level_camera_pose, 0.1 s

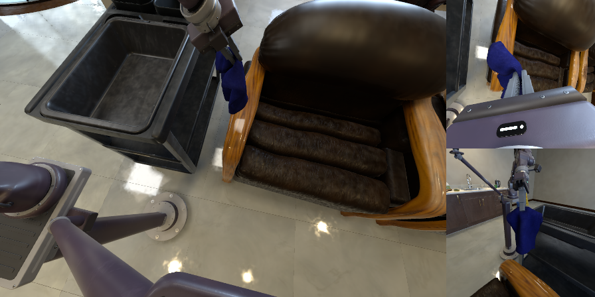R 36 309 406, 47 84 29, 85 -52 12, 9. Camera 1360, 0 93 36, 100 0 0
R509577352547584529585448512009

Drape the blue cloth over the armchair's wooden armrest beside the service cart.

R522585349554579529583444499005
